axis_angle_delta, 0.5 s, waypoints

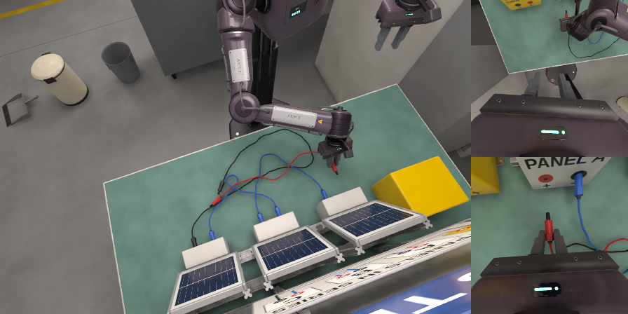R 550 -123 86, 33 -9 -94, -24 -97 0, 18. L 422 47 482, 8 -5 -100, -48 -88 1, 36. Base. Camera 692 -595 1092, -35 17 -92, 55 83 -6

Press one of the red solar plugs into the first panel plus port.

right position: 1.5 -0.5 -1.0; rotation: -0.63 0.77 -0.13 0.1; gripper: 0.0
left position: 0.0 0.1 0.0
base: 0.0 0.0 0.0
